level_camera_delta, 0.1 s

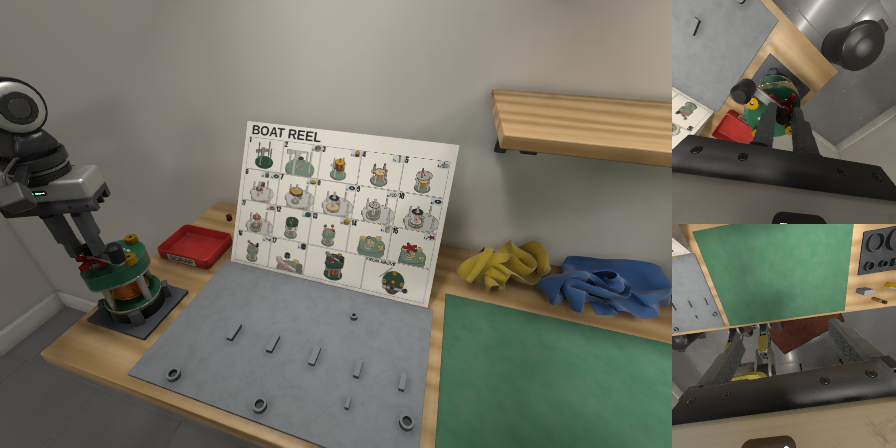R 396 119 159, 0 100 0, 97 0 -23, 110. L -376 314 380, 0 100 0, -99 0 -16, 20. Base. Head 13 36. Camera 481, 0 58 81, 100 0 0

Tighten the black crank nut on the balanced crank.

R500500500 L500500500500500500513 B500500500
